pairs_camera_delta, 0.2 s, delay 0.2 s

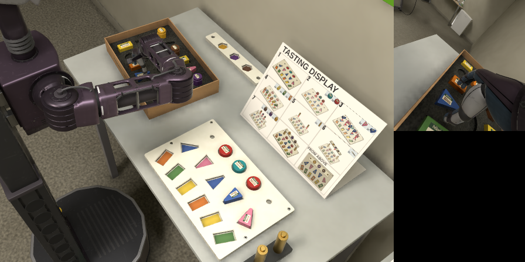R -208 -235 1521, 0 62 78, -47 -69 55, 64, tips 13 1 104, 20 78 105, 6 77 105, -8 34 55, -18 33 50. Base. Camera 1119, 0 -62 -78

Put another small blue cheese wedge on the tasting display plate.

position x=-1 y=+7 z=+8 grip=-9 thumb thumb_x=+0 thumb_y=+5 thumb_z=+0 index index_x=+0 index_y=-4 index_z=+0 middle middle_x=+0 middle_y=-4 middle_z=+0 little little_x=+0 little_y=+0 little_z=-1 | base forward=+0 left=+0 turn_left=+0.0
